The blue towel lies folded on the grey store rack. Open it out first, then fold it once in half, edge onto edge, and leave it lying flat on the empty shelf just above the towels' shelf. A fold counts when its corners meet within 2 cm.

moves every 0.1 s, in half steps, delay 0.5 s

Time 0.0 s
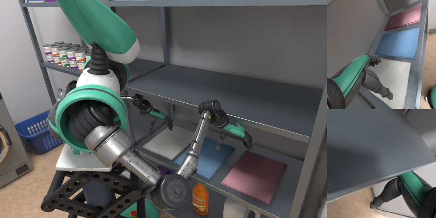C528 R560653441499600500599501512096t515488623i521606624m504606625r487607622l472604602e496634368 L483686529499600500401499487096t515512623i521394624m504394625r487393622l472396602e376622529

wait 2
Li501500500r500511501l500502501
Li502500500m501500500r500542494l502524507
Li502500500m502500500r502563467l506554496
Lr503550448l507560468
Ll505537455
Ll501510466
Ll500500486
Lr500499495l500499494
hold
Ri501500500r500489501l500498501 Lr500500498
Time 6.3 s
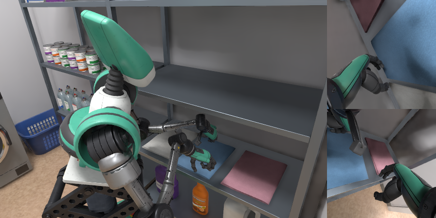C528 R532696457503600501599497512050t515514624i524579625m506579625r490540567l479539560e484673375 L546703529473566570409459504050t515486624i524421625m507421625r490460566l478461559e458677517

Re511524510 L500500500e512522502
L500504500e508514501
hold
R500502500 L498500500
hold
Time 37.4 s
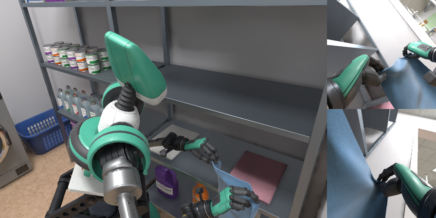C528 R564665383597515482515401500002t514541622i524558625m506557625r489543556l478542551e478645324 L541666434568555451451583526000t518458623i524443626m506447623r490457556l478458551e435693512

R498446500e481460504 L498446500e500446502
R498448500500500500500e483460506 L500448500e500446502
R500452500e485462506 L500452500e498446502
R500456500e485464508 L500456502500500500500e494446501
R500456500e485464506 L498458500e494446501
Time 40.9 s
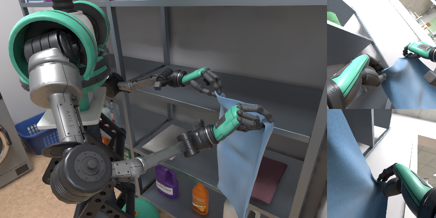C528 R563588383597514483515401500002t514541622i524558625m506557625r489543556l478542551e455580334 L541588434568554451452584526000t518458623i524443626m506447623r490457556l478458551e431605512

hold
hold
hold
hold
hold
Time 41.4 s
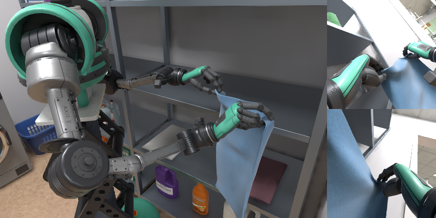C528 R564588383597515483515401500002t514541622i524558625m506557625r489543556l478542551e454580335 L541588434568555451451584526000t518458623i524443626m506447623r490457556l478458551e431603512

hold
hold
hold
hold
hold
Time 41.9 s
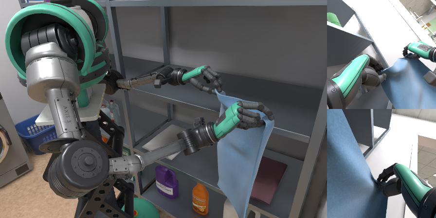C528 R564587383597515483515401500002t514541622i524558625m506557625r489543556l478542551e454580335 L541588434568554451452584526000t518458623i524443626m506447623r490457556l478458551e431603512

hold
hold
hold
hold
hold
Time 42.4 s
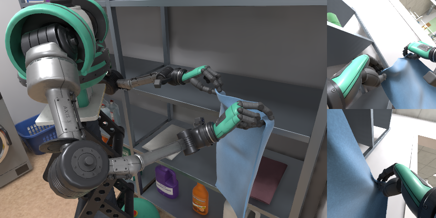C528 R564587383597515483515401500002t514541622i524558625m506557625r489543556l478542551e454580335 L541587434568554451452584526000t518458623i524443626m506447623r490457556l478458551e431603512

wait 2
R496490503500496500500 L494488503503498504500
R493480507500492502500 L487478506507498511500
R491476509500490502500 L483470508506496513500
R490472511500488502500 L481468508508496515500
R488466517500482502500 L477460509510494517500
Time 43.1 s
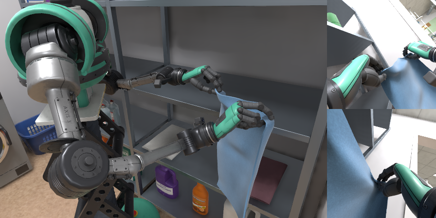C528 R564587383597515483515401500002t514541622i524558625m506557625r489543556l478542551e454580335 L541587434568554451452584526000t518458623i524443626m506447623r490457556l478458551e431603512

R487458520500478502500 L474450513513490522500e524498487
R484450526499474504500 L469442518515486524500e541492493
R484442530499472504500 L465436520513482526500e560484502
R487440535499468506500 L463438523511476522500e570478505
R491442537497468506500 L466442526510470517500e574474502
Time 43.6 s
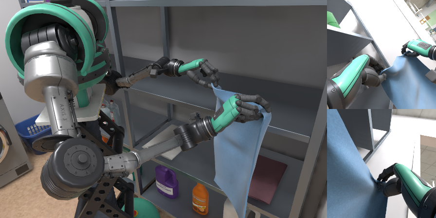C528 R562582386598516491516401501002t515541622i524558625m506557625r489543556l478542551e453577332 L537582436563564457442577529000t518458623i524443626m506447623r490457556l478458551e431604511

R495448538497470506500 L472450525508468513500e569474495
R499452536497472506500 L477456523505466507500e562472492
R503460535497476508500 L481466522504464501500e551474497
R507466535497478506500 L485472520503464496500e545476498
R510472534497482506500 L491478519501466492500e533482492
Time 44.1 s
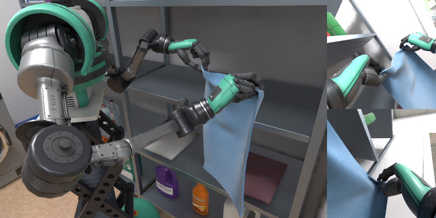C528 R558569395597520515520402506002t515541622i524558625m506557625r489543556l478542551e452565324 L528567441555579474424561524000t518459623i524443626m506447623r490457556l478458551e442601510

R512476532495484505500 L495484520502466488500
R514480530496486503500 L497488520504468486500
R516482530497486504500 L499490520506468487500
R516484532498488502500 L505494521506468485500e504500482
R518486535498488502500 L507496521506468485500e502502484
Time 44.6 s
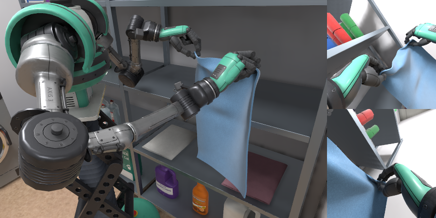C528 R558558405590526536523404513002t515541622i524558625m506557625r489543556l478542551e454558321 L523558448559581494419559501000t518458623i524443626m506447623r490457556l478458551e456594510

R521488537498488502500 L509496525506470483500
R527488540500490500500 L514496530508470483500
R532490549500490498500 L521498541510468483500
R538492560500490498500 L529498552510468485500
R547494571503492496500 L540498566508472487500
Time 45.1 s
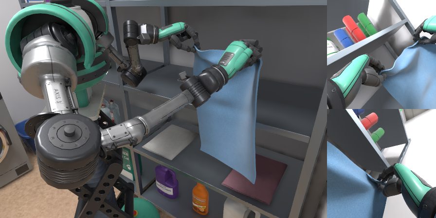C528 R562554414584530545524405519002t515541622i524558625m506557625r489543556l478542551e459560324 L524555454568572515431569481000t518458623i524443626m506447623r490457556l478458551e460593506

R554496578505494495500e558538578 L550498577507478491500e494498531
R556500578507496493500e558530582 L557498586505484495500e484504532
R554502576507498495500 L559498587502490498500
R551504571504498497500 L559498585500494502500
R547502569504498499500 L561498585499496504500
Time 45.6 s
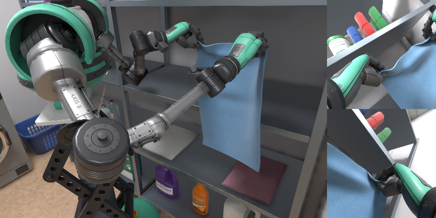C528 R570552427579530553522405521002t515541622i524558625m506557625r489543556l478542551e468568333 L529553465570560539449580469000t518458623i524443626m506447623r490457556l478458551e461592507

R548504565502498502500 L564498583499498506500
R546506563499498506500 L566498581499500506500
R546506561497500508500 L568500580499500506500e510478534
R546508561497502510500 L570502578497502508500e512476532
R549510559494504511500 L573504576495504507500e512476528
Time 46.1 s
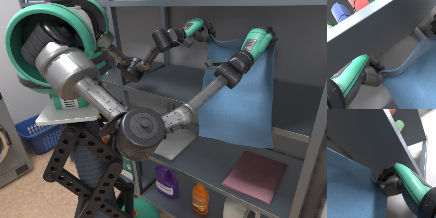C528 R584552447578524557517403517002t516541622i524558625m506557625r489543556l478542551e483574354 L544553488566557549454582466000t518458623i524443626m506447623r490457556l478458551e459591516

R551510555492506513500 L573506572493508507500e511476526
R552510551492508513500 L575510571493512505500
R552512549490510513500 L576512569493514505500
R550514545490514511500 L571512560492514503500
R547514539489514509500 L562512551492514501500
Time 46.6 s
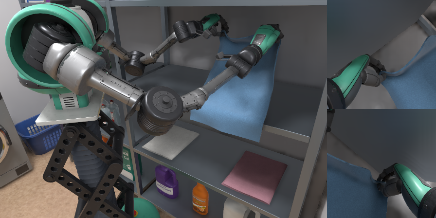C528 R597554463576530558523404519002t515541622i524558625m506557625r489543556l478542551e493570371 L562554509562562548449578464000t518458623i524443626m506447623r490457556l478458551e461586524

R538514529489512509500 L551512541492514501500
R531512522491510507500 L540508530494512501500
R524512515493508505500 L530506520494510499500
R519504509496508501500 L520504515496508499500
R512498502 L511502508498506500500
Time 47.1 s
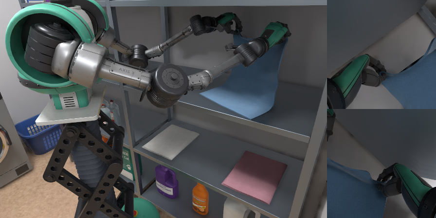C528 R610557476576542549535409523002t515541623i524558625m506557625r489543556l478542551e498564393 L581557526563568538442573465000t518458623i524443626m506447623r490457556l478458551e465580529

hold
R500498498498502500500
hold
R500500500
hold
